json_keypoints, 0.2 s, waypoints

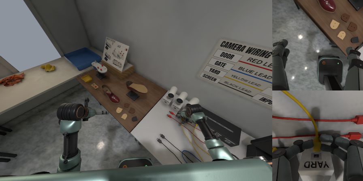R 436 -425 31, 16 -13 -98, 66 75 1, 10, tips 0 -15 129, 12 12 130, -12 12 131. L 422 249 235, 42 0 -91, 0 -100 0, 126, tips 0 75 145, 12 -74 147, -12 -74 147. Base. Camera 131 -5 786, 65 -4 -76, -6 -100 0
{"right": {"points": [416.9, -410.1, 148.0, 425.8, -436.6, 30.4, 445.9, -413.9, 30.7], "thumb": [0.0, -15.4, 129.3], "index": [11.5, 12.2, 130.2], "middle": [-11.5, 11.8, 130.5]}, "left": {"points": [371.2, 248.9, 343.6, 421.7, 175.7, 234.8, 421.8, 321.8, 234.7], "thumb": [0.0, 75.1, 145.4], "index": [11.5, -74.0, 146.6], "middle": [-11.5, -74.0, 146.6]}, "base": [0.0, 0.0, 0.000]}

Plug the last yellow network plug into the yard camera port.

{"right": {"points": [418.6, -412.5, 147.3, 431.5, -435.3, 29.8, 444.7, -420.3, 30.1], "thumb": [0.0, -2.1, 121.0], "index": [11.5, 1.3, 123.3], "middle": [-11.5, 0.9, 125.1]}, "left": {"points": [370.7, 248.7, 343.8, 421.2, 175.7, 234.9, 421.3, 321.8, 235.0], "index": [11.5, -74.1, 146.5], "middle": [-11.5, -74.1, 146.5]}}
